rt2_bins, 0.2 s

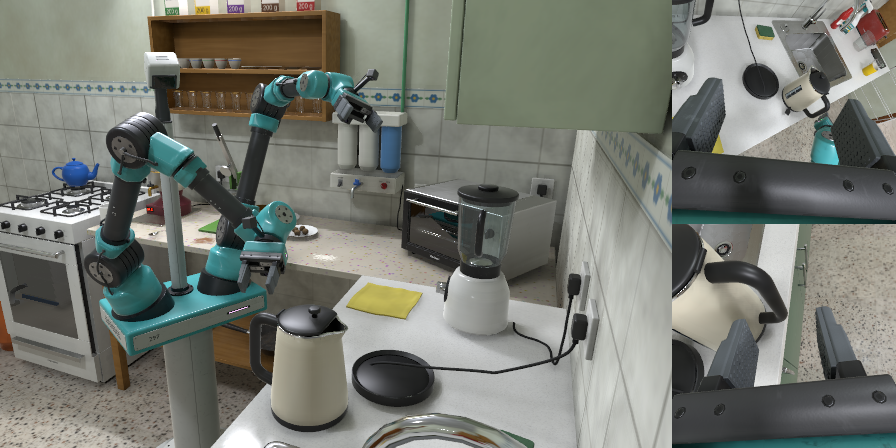R 645 -85 206, 57 -65 -49, -76 -65 -2, 52. L 526 327 528, 89 -28 -37, -13 -92 38, 94. Camera 1522 -588 667, -73 61 -31, 64 77 1

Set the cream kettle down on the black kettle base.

0 149 131 106 109 122 104 114 128 128 128 128 128 128 0
